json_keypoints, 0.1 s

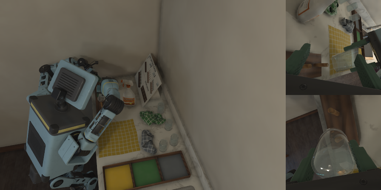R 431 86 193, -6 39 -92, 83 -49 -27, 59. L 500 209 229, 16 -87 -47, -53 -48 70, 82. Base. Camera -114 -1002 1396, 47 52 -71, 75 -66 1
{"right": {"points": [439.1, 38.8, 303.6, 398.6, 105.1, 203.9, 464.3, 66.5, 182.9]}, "left": {"points": [480.6, 312.7, 285.6, 473.2, 184.4, 264.1, 527.4, 233.4, 193.4]}, "base": [0.0, 0.0, 0.000]}

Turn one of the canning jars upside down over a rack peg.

{"right": {"points": [434.0, 54.9, 308.2, 396.9, 105.5, 199.6, 459.0, 69.0, 186.1]}, "left": {"points": [488.2, 319.1, 285.9, 472.5, 192.7, 258.3, 538.4, 238.9, 196.3]}, "base": [0.0, 0.1, 0.000]}
